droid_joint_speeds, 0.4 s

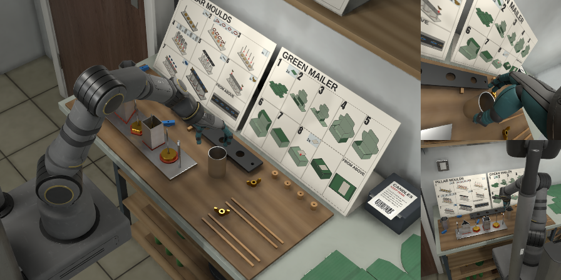R joints 33 22 40 117 -72 41 100, 502 -36 118, 0 0 -100, 74 -67 0, 60, tips 13 3 105, 20 75 105, 5 75 105. Torso joints 578. Base. Camera -308 -939 1349, 47 53 -71, 75 -66 1

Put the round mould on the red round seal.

[0.03, 0.00, -0.03, 0.01, -0.01, -0.03, 0.01, 0.25, 0.000, 0.000, 0.000, 0.000, 0.000, 0.000, 0.000, 0.000, 0.000, 0.000, 0.000, 0.000, 0.000]
